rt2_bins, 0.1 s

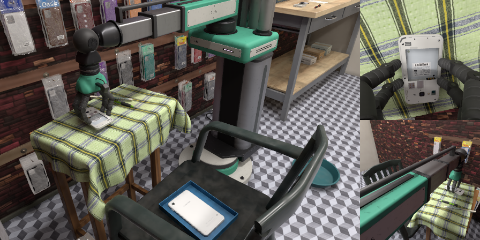R 782 56 762, 5 0 -100, 100 5 5, 58, tips 19 -37 146, 18 37 147, -18 37 147, -18 -37 146. Camera 1144 822 1246, -60 -60 -53, -71 71 0

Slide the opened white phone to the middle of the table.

0 120 127 128 128 127 133 168 128 128 128 128 128 128 128 128 128 128 128 128
